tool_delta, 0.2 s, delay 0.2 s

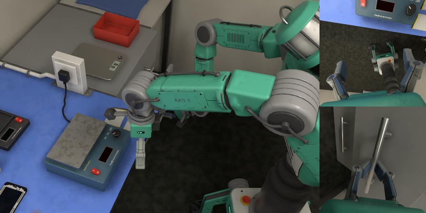R 87 1378 1213, -78 55 28, -52 -83 19, 4. L -7 868 638, 0 100 0, -2 0 100, 116. Base. Camera 1450, 4 74 67, 100 -5 0

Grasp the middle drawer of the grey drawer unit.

R500478463500500499496 L500500500500500500500 B500500500
